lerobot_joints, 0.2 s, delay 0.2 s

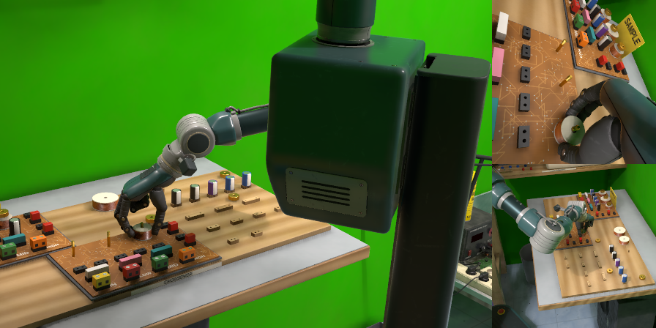R joints 19 66 -42 107 57 -41 8, 482 -263 39, 0 -1 -100, 89 46 0, 31, tips 15 23 124, 23 69 125, 6 69 125, -10 43 56, -22 42 51. Torso joints 786. Base. Camera -150 931 705, 31 -88 -36, -94 -35 4
{"j1.pos": 19.2, "j2.pos": 66.5, "j3.pos": -41.9, "j4.pos": 107.2, "j5.pos": 56.6, "j6.pos": -41.4, "j7.pos": 7.9, "grip.pos": 32, "thumb_x.pos": 14.6, "thumb_y.pos": 23.1, "thumb_z.pos": 124.3, "index_x.pos": 23.1, "index_y.pos": 68.9, "index_z.pos": 124.9, "middle_x.pos": 5.6, "middle_y.pos": 68.8, "middle_z.pos": 125.0, "ring_x.pos": -10.0, "ring_y.pos": 42.9, "ring_z.pos": 55.7, "little_x.pos": -22.0, "little_y.pos": 41.9, "little_z.pos": 50.6, "t1.pos": 785.5, "forward.pos": 0.0, "left.pos": 0.0, "turn_left.pos": 0.0}

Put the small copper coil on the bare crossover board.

{"j1.pos": 19.8, "j2.pos": 67.7, "j3.pos": -41.3, "j4.pos": 108.8, "j5.pos": 57.6, "j6.pos": -42.7, "j7.pos": 8.5, "grip.pos": 34, "thumb_x.pos": 14.6, "thumb_y.pos": 22.1, "thumb_z.pos": 124.3, "index_x.pos": 23.3, "index_y.pos": 70.6, "index_z.pos": 124.9, "middle_x.pos": 5.6, "middle_y.pos": 70.3, "middle_z.pos": 125.2, "ring_x.pos": -10.1, "ring_y.pos": 43.2, "ring_z.pos": 55.6, "little_x.pos": -21.3, "little_y.pos": 41.0, "little_z.pos": 51.3, "t1.pos": 785.5, "forward.pos": 0.0, "left.pos": 0.0, "turn_left.pos": 0.0}
